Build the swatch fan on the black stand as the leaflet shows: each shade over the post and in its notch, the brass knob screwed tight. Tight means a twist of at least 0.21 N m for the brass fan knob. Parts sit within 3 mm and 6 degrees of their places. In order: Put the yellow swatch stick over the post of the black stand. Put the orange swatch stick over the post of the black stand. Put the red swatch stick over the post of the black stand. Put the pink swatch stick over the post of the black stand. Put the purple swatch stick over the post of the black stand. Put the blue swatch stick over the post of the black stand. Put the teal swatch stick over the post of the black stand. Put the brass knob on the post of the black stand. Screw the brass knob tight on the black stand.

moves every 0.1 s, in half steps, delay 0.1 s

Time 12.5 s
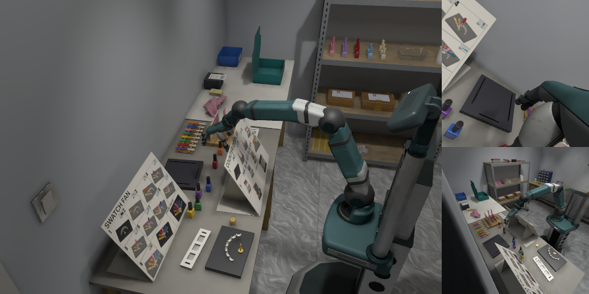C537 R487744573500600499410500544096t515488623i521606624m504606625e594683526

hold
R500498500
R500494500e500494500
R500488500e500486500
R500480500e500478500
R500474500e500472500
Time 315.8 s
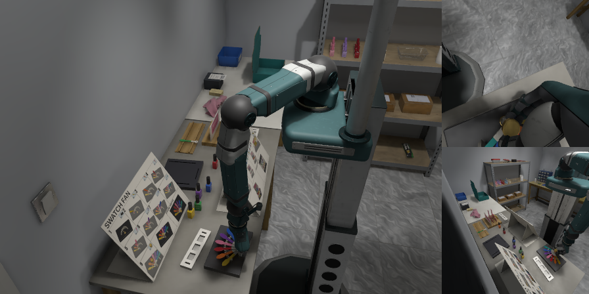C537 R509779470489580559514560421023t515526624i524563626m506565625e507632462

R500500502t500502500m500501500
Rt501510497i499492497m500494498
Rt502521493i498485496m500488496
Rt502522493i498485496
R500500500500504500500t502520493i498487496
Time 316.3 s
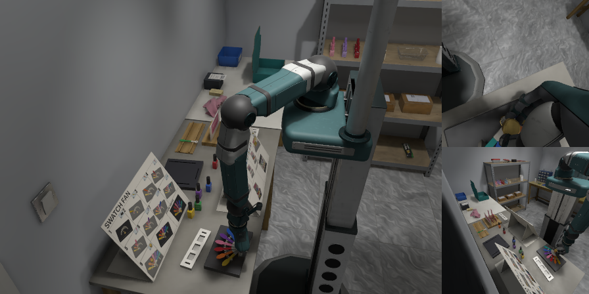C537 R509780470489580559514560421020t515528624i524562625m506565625e507632462

R498500500500522500500t502522493
R496500501500540500500t502520493
R496500501500550500500
R494500501500552500500t505523492i497487495m500488495
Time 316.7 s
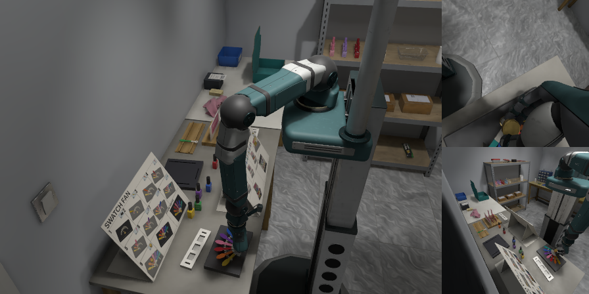C537 R509780470498580560502560420019t513528624i525561626m506565625e507632463

R495500503500552498500t507526491i497486495m499486495
R495500503500552498500t509529489i496485494m499485494
R495500503500552500500t511529489m499484494
R495500505500550500500i496485494
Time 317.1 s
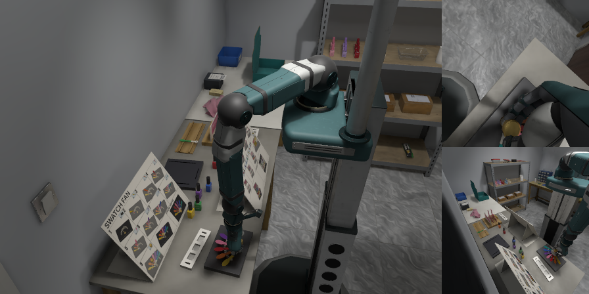C537 R509780470521580556472560425018t509529623i525560626m506566625e505632465

R497500505500532500500t515528490
hold
Rt517528489i497484494m498483493
hold
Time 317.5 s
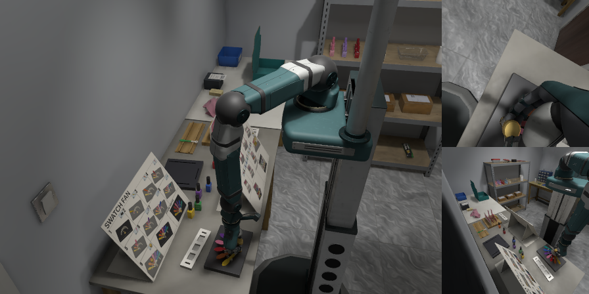C537 R509779470532580550456560433018t507530623i524560626m508566625e504632467

R499500504501506498500t519528489
R499500504500524498500
R497500505500544500500
R497500507500552500500t520528489m497482493
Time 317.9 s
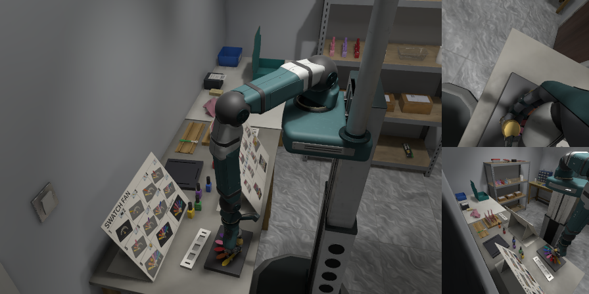C537 R509779470536580548452560436018t507530623i525560626m508566625e503632467

R497500507500550500500
R500500502500532500500t521528489i495482493m498484494
R501500498500514500500i495481492m500488495
hold
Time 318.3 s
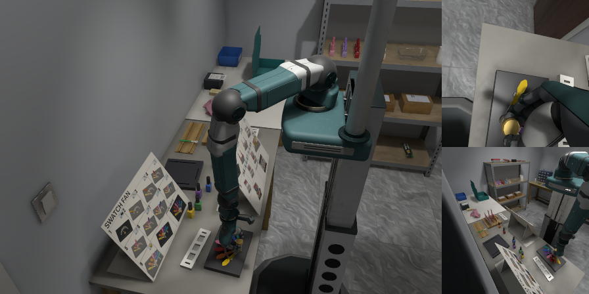C537 R509779471549580535435560454016t510531623i525561626m505562624e501632470

hold
R500500500500524502500
R500500500500544502500
R500500502499552502500
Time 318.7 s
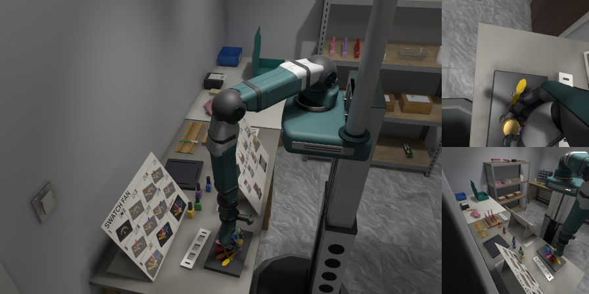C537 R508779471552580531432561459016t510531623i525562626m506563624e501632470

R500500502499552502500
R500500500500534500500i495480491m499487494
R501500498500514500500
hold
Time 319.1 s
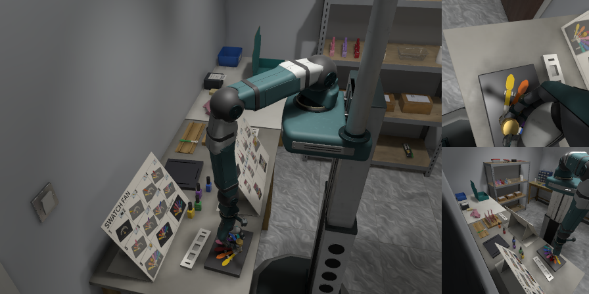C537 R509779471559580514423561482016t510531623i525562626m506563624e500632473

hold
R500500500500524502500
R500500502500544502500
R499500502500554502500
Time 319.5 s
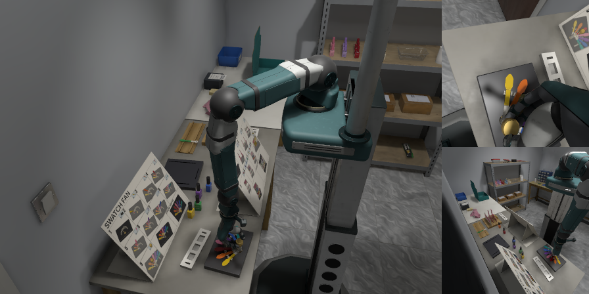C537 R509779471560580510421560487016t510531623i524562626m505563624e500632473

R499500504500550500500
R499500502500532500500
R500500500500514502500
hold
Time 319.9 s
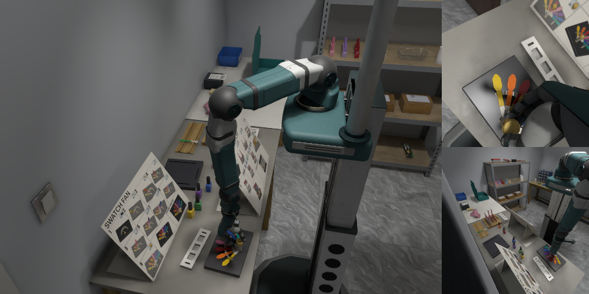C537 R509779471560580491421560512017t514530624i524561626m505563624e499632474

hold
R498500499500502500500t512522492i497485494m500491496
Rt505508498i499495498m500497499
Rt500499500i500501500m500501500
Rt500497500i500503500m500503500
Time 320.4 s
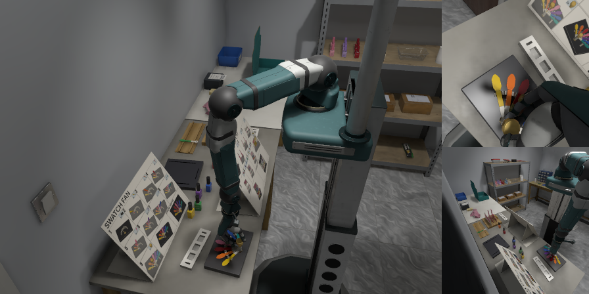C537 R509780471560580490421560513018t513529624i525562626m505563624e499632474

Rt501496500i500505500m500505500
Rt502485500i500517499m500518500
Rt502478500i499521500m501519501
R502500501t501485501i499516500m501513501
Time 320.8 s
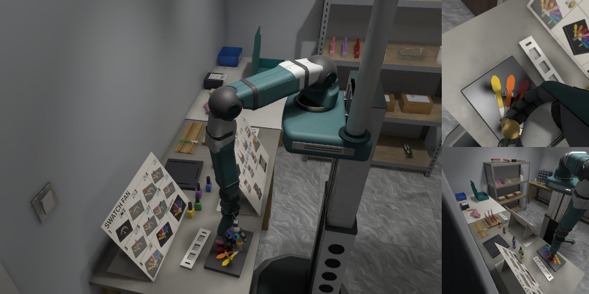C537 R508779470559580490421560513041t514519624i525574626m505575625e499632474

Rt501495500i499507500
Rm501503500
hold
hold
R502492500m500502501
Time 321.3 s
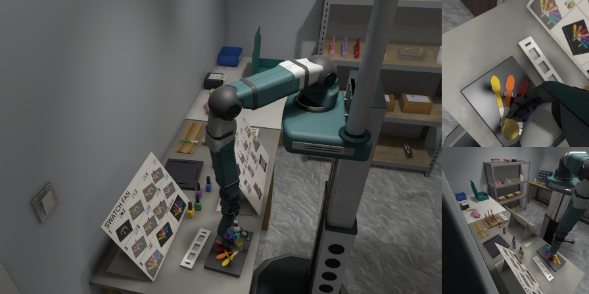C537 R508779470559580490421560513059t515509624i524585626m506583624e499632474

R502480501
R500458500
R500438500
R500420498
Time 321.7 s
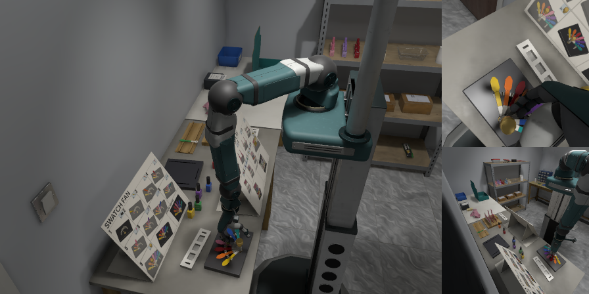C537 R508773470559580490421560513060t515509624i524585626m506585625e499627474

R500410498
R500414500
R500428502
R500450500i500499500
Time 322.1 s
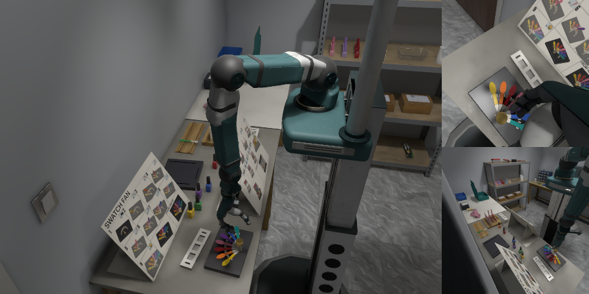C537 R509755470559580490421560513060t515509624i524585626m506585625e501609476

R500470500
R500486500
hold
hold
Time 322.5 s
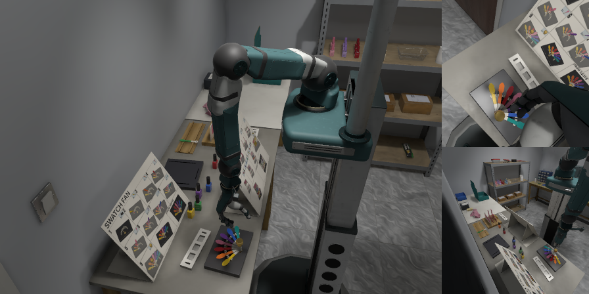C537 R508749470559580490421560513060t515509624i524584626m506585625e503601477

hold
hold
hold
hold
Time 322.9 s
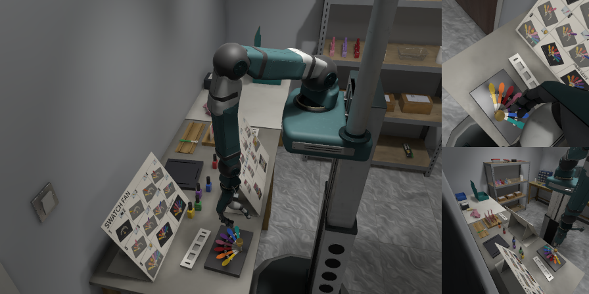C537 R508749470559580490421560513060t515509624i524584626m506585625e503601477

hold
hold
hold
hold
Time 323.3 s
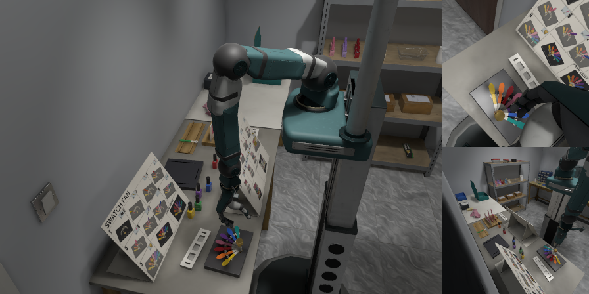C537 R508749470559580490421560513060t515509624i524584626m506585625e503602477

done
